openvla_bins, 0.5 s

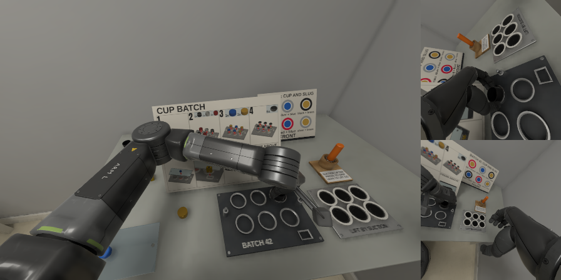R 363 81 125, 4 76 65, 29 -63 72, 60, tips 15 10 124, 21 85 126, 4 85 125, -12 85 122, -27 83 111. L 222 164 448, -6 67 74, -89 29 -34, 36, tips 16 -17 125, 24 -68 125, 6 -69 125, -10 -43 56, -22 -42 51. Base. Camera 462, -5 -76 -65

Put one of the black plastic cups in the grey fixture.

128 128 128 128 128 128 160 128 128 128 128 128 128 128 128 128 128 128 128 128 128 128 127 109 111 127 127 127 164 127 136 127 128 116 128 128 117 128 128 130 134 127 128 131 128 128 128
